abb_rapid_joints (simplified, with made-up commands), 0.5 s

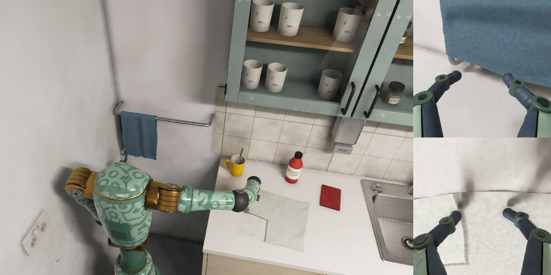R joints 55 71 -79 63 91 -63 0, 337 -483 17, 0 0 -100, 98 -18 0, 40, tips 0 -26 96, 0 25 97. L joints 8 -8 14 79 -26 35 20, 480 189 124, 89 3 45, 45 0 -89, 40, tips 0 26 96, 0 -25 97. Torso joints 510. Camera -732 -383 1307, 77 9 -64, 16 -99 5
T_ROB_R: MoveAbsJ [54.8,71.3,-79.2,62.6,90.9,-63.2,0.1], v10, fine, tool0;
T_ROB_R: g_MoveTo 40.1;
T_ROB_R: Set_thumb [0.0,-25.7,96.2];
T_ROB_R: Set_index [0.0,25.3,96.7];
T_ROB_L: MoveAbsJ [8.1,-7.8,14.2,78.9,-25.8,35.0,19.7], v10, fine, tool0;
T_ROB_L: g_MoveTo 40.2;
T_ROB_L: Set_thumb [0.0,25.8,96.3];
T_ROB_L: Set_index [0.0,-25.3,96.5];
Set_torso [510.5];

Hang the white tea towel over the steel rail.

T_ROB_R: MoveAbsJ [54.1,70.4,-79.3,61.4,91.1,-62.4,-0.2], v20, fine, tool0;
T_ROB_R: g_MoveTo 31.0;
T_ROB_R: Set_thumb [0.0,-20.7,96.2];
T_ROB_R: Set_index [0.0,20.2,96.6];
T_ROB_L: g_MoveTo 40.4;
T_ROB_L: Set_index [0.0,-25.5,96.5];
